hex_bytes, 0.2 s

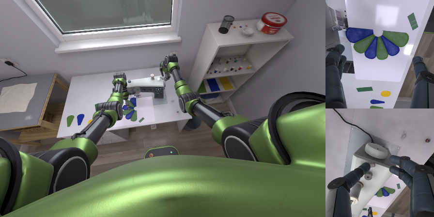R 17 765 662, 0 100 0, 58 0 -82, 36, tips 0 -27 146, 12 26 146, -12 26 147. L -301 855 465, 0 100 0, 15 0 -99, 126, tips 0 75 145, 12 -74 147, -12 -74 147. Camera 1799, 0 91 42, 100 0 0

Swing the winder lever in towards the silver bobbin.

832825852800800800B6C800800800800800800800800800800800800800800800000800800800800800800800800800
